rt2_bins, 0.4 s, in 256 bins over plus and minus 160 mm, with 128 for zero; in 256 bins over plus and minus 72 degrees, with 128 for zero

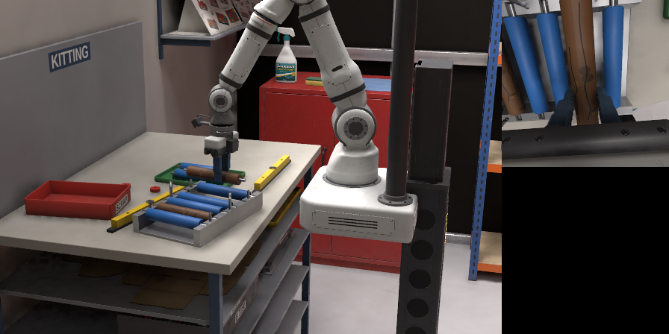R 414 92 113, 1 1 -100, -23 -97 -1, 31. Base. Camera -233 2004 780, 27 -91 -30, -96 -28 0

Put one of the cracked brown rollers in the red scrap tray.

0 177 140 149 128 128 135 214 128 128 128
